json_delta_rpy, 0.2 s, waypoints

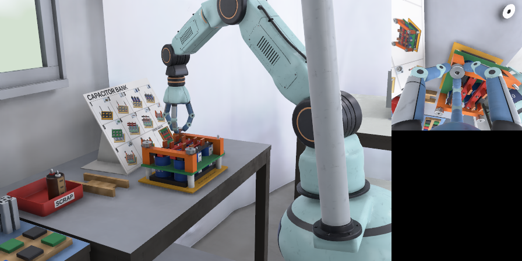R 515 -209 133, 0 1 -100, -98 19 0, 28, tips 0 -22 146, 20 12 146, -18 11 147. Base. Camera -218 948 493, 48 -84 -26, -87 -49 -2

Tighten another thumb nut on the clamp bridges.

{"arm": {"position": {"x": -0.1, "y": -0.1, "z": 0.1}, "rotation": {"roll": 0.0, "pitch": 0.0, "yaw": 0.2}, "grip": 0.24, "thumb": {"thumb_x": 0.0, "thumb_y": -2.5, "thumb_z": 0.0}, "index": {"index_x": 1.6, "index_y": 2.1, "index_z": -0.1}, "middle": {"middle_x": -3.5, "middle_y": 1.5, "middle_z": 0.0}}, "base": {"forward": -0.1, "left": -0.1, "turn_left": 0.0}}
